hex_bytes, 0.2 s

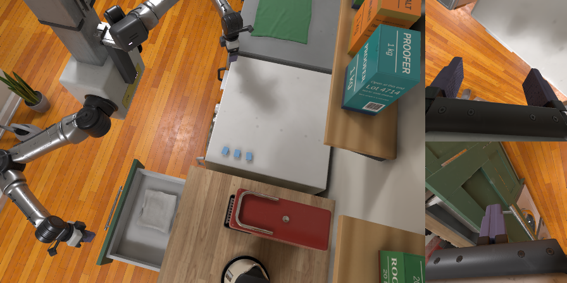R -507 1174 1, 48 86 -15, -67 47 57, 0. L 77 1066 838, 0 100 0, 27 0 -96, 94. Base. Camera 2036, 0 94 33, 100 0 0

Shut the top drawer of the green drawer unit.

8AA88D9849557A1760FFF800800800800800800008800800800
